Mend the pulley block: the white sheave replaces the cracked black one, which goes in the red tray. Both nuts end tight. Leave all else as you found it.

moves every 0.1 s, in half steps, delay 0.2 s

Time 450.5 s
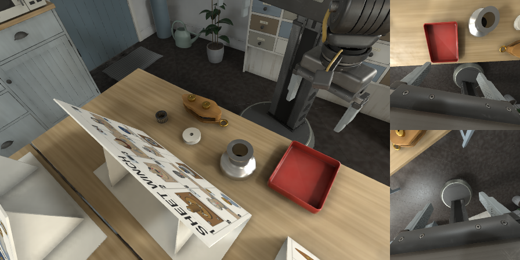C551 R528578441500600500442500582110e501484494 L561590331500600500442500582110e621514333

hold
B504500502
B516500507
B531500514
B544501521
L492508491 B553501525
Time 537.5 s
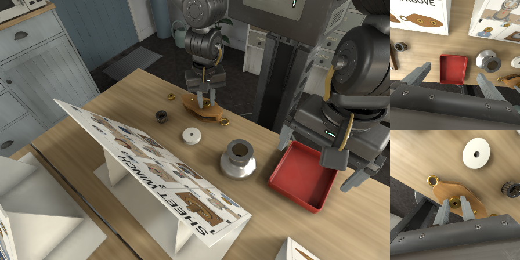C551 R503624376500600500404500473027e467528419 L549590299500600500432500573110e608514308

R498502500500388500500
R498502500500388500500e516476497
R498502500500390500500
R498502500500390500500
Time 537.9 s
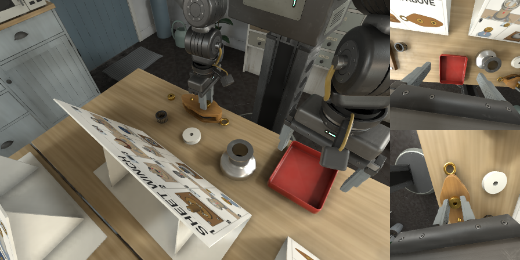C551 R503623376500600500453500412027e469523418 L549590299500600500432500573110e608514308

R498502500500388500500e521476494
R498502498500388500500
R498502498500388500500
R498502498498388500500e504496499
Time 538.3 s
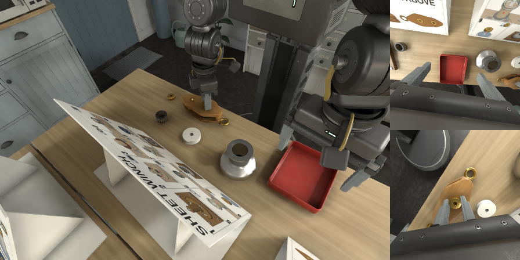C551 R503623376500600500529500404027e473518418 L549590299500600500432500573110e608514308

R498502498498388500500
R498502498500388500500e498502500
R500502498500390500500
R500502498498390500500e496506501
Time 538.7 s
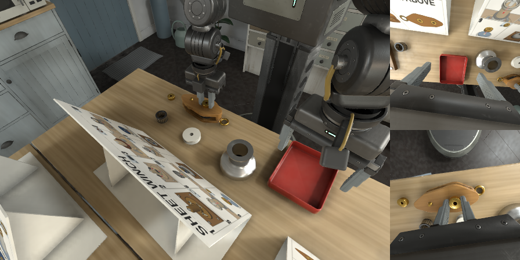C551 R502623376500600500593500464027e475515418 L549590299500600500432500573110e608514308

R500502498498390500500
R500502498500388500500e500504498
R500502498500388500500e500502498
R500502498500388500500e494506501
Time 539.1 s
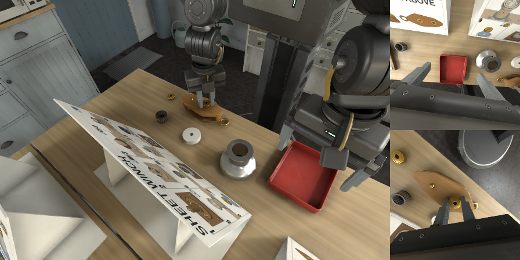C551 R502623376500600500591500541027e475515417 L549590299500600500432500573110e608514308

R500502498500390500500
R502502498500390498500e502498500
R502502500500388500500e496504501
R502502500500390500500
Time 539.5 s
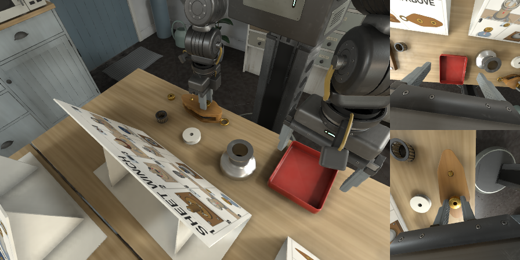C551 R502623376500600500544500590027e475515417 L549590299500600500432500573110e608514308

R500502500500390498500
R500504500500388500500
R500504500500396500500
R500504500500432500500
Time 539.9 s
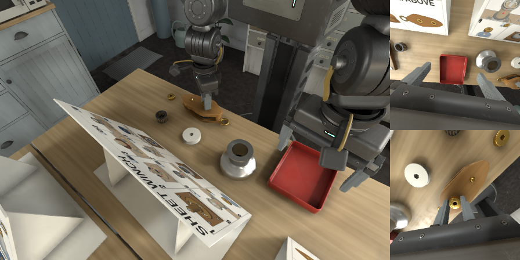C551 R502623376500600500458500591027e477513417 L549590299500600500432500573110e608514308

R500504500500472500500
hold
hold
R500498500
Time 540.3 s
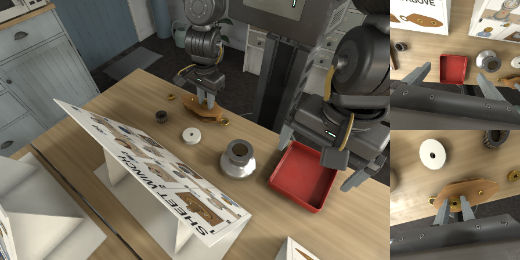C551 R502623376500600500425500566027e479511417 L549590299500600500432500573110e608514308

R500494500
hold
hold
R500494502
hold
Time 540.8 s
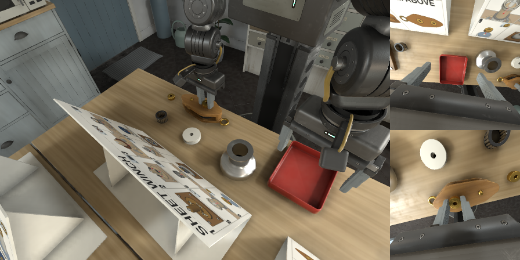C551 R502623376500600500425500566027e479511417 L549590298500600500432500573110e608514308

hold
hold
R500500500
R500504502502500500516
R500504502
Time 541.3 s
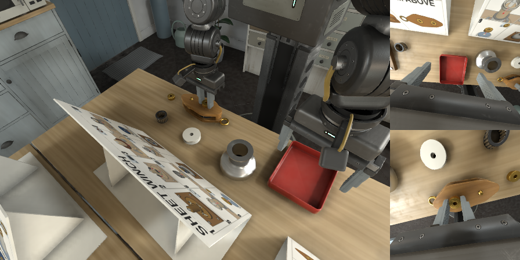C551 R502623376500600500425500567027e479511417 L549590299500600500432500573110e608514308

hold
hold
R498500500500508500500
R500500500500546500500
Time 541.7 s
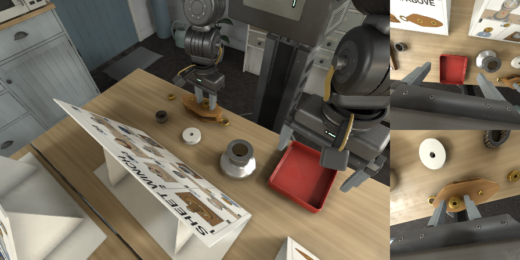C551 R502623376500600500425500566043e479512417 L549590299500600500432500573110e608514308

R500500500500588500500
R500500500500610500500e482518503
R500500500500614500500
R502500500500616502500
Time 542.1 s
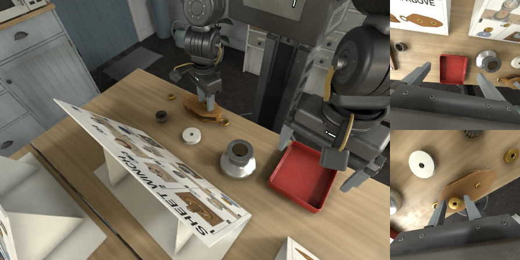C551 R502624376501600500468500595043e476514418 L549590299500600500432500573110e608514308

R502500502500618502500
R502500502500618500500
R500500500500616500500
R500500500500616500500
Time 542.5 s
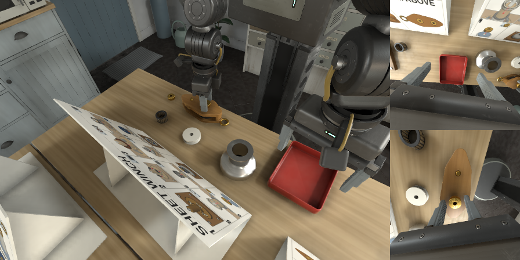C551 R503623376500600500540500592043e473518418 L549590299500600500432500573110e608514308

R500500502500616500500e488520502
R500500502500614500500
R500500500500616502500
R500500500500616502500
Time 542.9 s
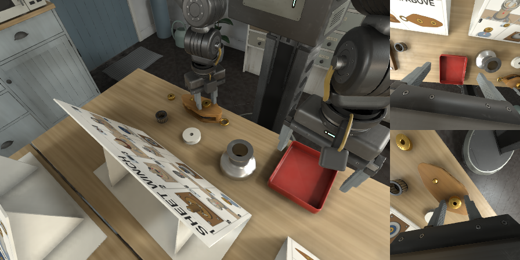C551 R502623376501600500595499532043e469523419 L549590299500600500432500573110e608514308

R500500500500616500500
R500500500500616500500
R500500500500608500500e492518501
R500500500500570500500
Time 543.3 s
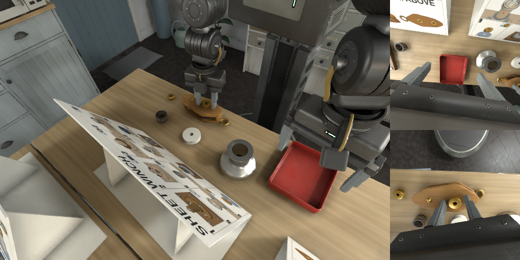C551 R502623376500600500582500443043e466530419 L549590299500600500432500573110e608514308

hold
hold
R500498500500500500460
R500498500500500500460
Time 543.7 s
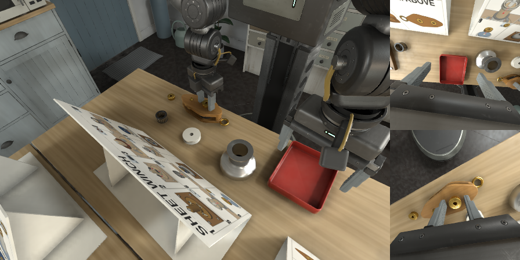C551 R502623376500600500560500420043e466531419 L549590299500600500432500573110e608514308

R500500500500500500460
R500500500500500500467
hold
hold
